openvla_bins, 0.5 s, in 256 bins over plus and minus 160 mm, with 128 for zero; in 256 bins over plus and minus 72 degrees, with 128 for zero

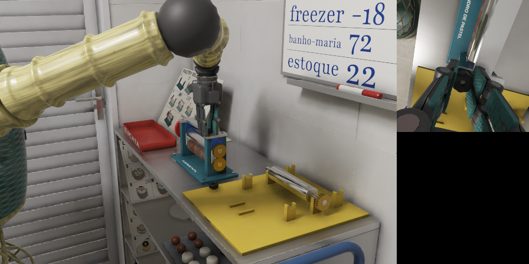R 31 -11 1258, 2 95 30, 91 -14 39, 23. Base. Camera 546, -2 -95 -30

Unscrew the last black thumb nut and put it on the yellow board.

128 128 128 127 32 98 33 128 128 128
